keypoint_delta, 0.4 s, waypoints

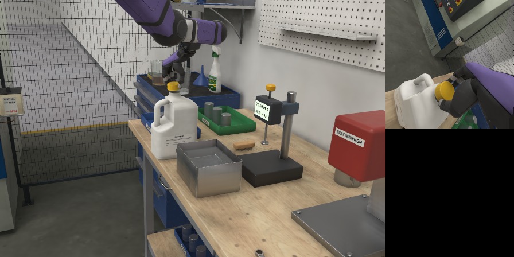R -62 307 1297, 10 99 13, -83 1 55, 38, tips 17 18 122, 22 73 123, 4 70 122, -12 65 119, -27 67 108. Base. Camera 593, 1 35 94, 100 -3 0

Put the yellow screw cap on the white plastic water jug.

R499501503486500508510499492t503542483i498472492m501486495l500500500 B500500500
